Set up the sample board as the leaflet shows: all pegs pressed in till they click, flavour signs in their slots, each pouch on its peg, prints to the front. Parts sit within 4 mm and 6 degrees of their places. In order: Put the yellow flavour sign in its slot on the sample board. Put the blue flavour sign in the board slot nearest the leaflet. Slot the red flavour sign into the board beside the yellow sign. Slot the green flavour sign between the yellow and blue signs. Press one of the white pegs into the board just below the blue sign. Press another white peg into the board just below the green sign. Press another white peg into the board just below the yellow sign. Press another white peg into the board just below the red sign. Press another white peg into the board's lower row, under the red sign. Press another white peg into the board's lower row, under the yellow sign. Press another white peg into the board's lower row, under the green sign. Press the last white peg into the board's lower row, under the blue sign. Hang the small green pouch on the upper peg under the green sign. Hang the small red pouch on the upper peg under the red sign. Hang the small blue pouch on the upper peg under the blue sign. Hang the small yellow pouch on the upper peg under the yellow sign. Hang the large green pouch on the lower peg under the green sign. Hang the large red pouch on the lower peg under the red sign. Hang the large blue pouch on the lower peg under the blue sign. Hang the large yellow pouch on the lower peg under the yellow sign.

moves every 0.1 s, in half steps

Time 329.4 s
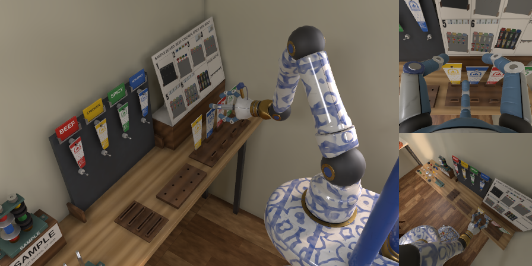C541 R517713533420530551559548565071t500456646i538522647m462522647e568618473

R564514564
R560518563t500499500i501501500m499501500
R555528564m499501500
R551538564t500499500m498501500
R543546564
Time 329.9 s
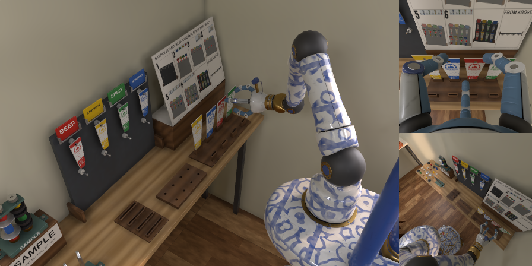C541 R532720551419530551559548565073t500455646i539523647m461523647e575627484

R537552564t500499500i501500500e508564549
R533556563t500499500
R531558560t500498500
R533556561i501501500
R529556560m499501500
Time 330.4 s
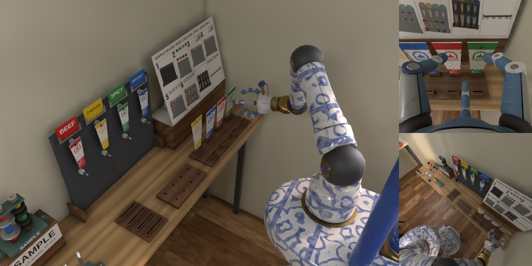C541 R541734567419530550559548565076t500454646i539523647m460523646e578645496

R520556550i501501500
R509554538i501501500
R499544523
R493532510m499500500
R495518503i501500500
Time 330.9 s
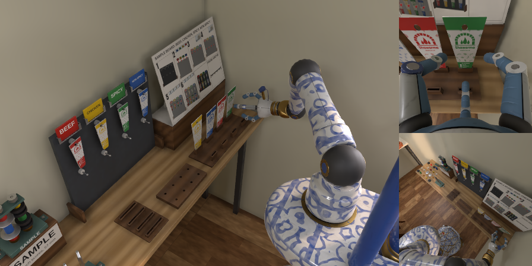C541 R543747576419530551559548565077t500453646i540524646m460524646e581659502

hold
hold
R498498499
hold
hold
R497498501
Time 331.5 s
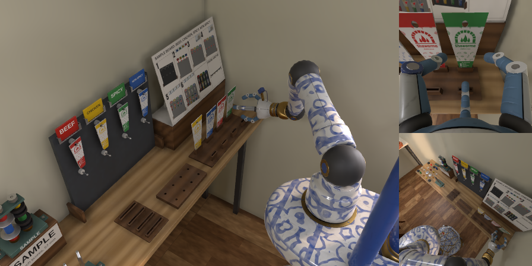C541 R543748576420530551559548565078t500453646i541524646m459523646e581660502

R495498503
R492500504
R492500506
R492498506502500501500
R492498506
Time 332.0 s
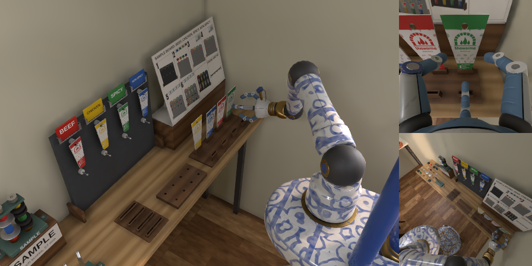C541 R541747577420530551559548565078t500453646i541524646m459523646e580660502

R490500505
R490500505
R490500505
R492500506
R492500506
